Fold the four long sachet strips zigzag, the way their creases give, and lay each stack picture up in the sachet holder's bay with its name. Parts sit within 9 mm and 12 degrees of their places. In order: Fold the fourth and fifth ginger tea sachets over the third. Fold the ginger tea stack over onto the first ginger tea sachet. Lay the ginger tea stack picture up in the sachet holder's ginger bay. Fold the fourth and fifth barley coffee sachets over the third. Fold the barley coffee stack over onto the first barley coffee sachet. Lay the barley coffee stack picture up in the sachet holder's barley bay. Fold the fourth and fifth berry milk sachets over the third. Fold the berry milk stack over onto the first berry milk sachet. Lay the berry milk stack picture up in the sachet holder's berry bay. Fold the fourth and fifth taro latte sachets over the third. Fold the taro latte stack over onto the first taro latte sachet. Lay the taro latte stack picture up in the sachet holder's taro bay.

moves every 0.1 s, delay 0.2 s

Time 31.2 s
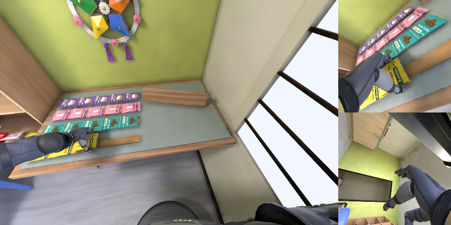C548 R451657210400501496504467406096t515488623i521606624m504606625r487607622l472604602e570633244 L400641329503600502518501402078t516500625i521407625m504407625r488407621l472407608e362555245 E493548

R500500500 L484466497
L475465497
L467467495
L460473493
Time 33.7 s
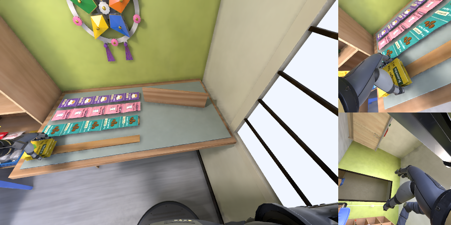C548 R451657211400501496504467406096t515488623i521606624m504606625r487607622l472604602e570633244 L348641320503600502518501402079t515502624i521407626m504407625r487407621l472406608e360555226 E493548

L502502500502500504500t500510498i500492499m500488499r500490500l500493496
L502503499503499508500t500510498i500489498m500488499r501491499l500491495
L503503499504498511500r500491499l499491495
L504502499505498511500r500495499
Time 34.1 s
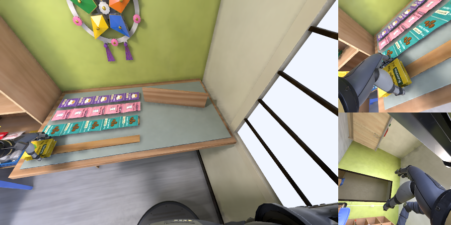C548 R451657211400501496504467406096t515488623i521606624m504606625r487607622l472604602e570634244 L348641320500600503518503402091t515507624i521401625m504400625r487400621l473404607e360555225 E493548

L504502500506498511500
L503502500506499510500
L502501501504499508500
L501501501502499505500l499496498
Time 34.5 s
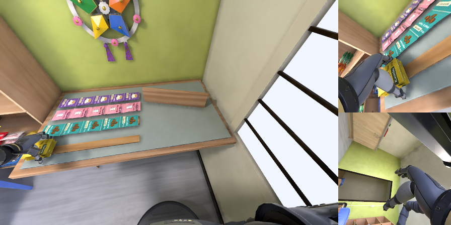C548 R451657211400501496504467406096t515488623i521606624m504606625r487607622l472604602e570634244 L349642320486599509519512403096t515514622i521393624m504392624r487392620l473399604e360555223 E493548

L501500501501500502500
Ll499496498
hold
hold
